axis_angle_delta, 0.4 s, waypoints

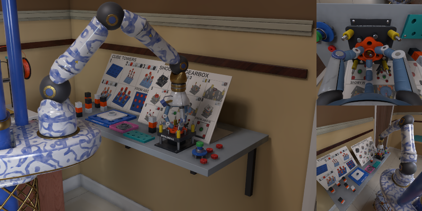R 516 -107 82, 0 0 -100, 10 99 0, 29, tips 0 -22 146, 20 12 146, -19 11 145. Base. Camera -137 -1352 583, 40 87 -28, 91 -41 0

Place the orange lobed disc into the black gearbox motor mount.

position: 0.0 0.0 -0.5; rotation: -0.03 -0.03 1.00 0.5; gripper: 2.7; thumb: 0.0 -0.1 0.0; middle: 0.0 0.0 0.0
